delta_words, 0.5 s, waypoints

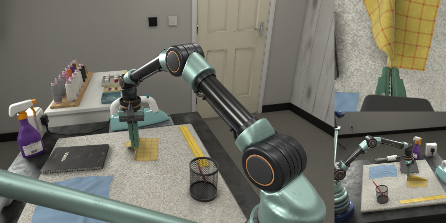R -133 447 738, 0 100 1, 100 0 3, 2. Camera 1293, -2 40 91, 100 4 0

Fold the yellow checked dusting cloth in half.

R right 40 down 17 near 1 tipaway 0 open 2
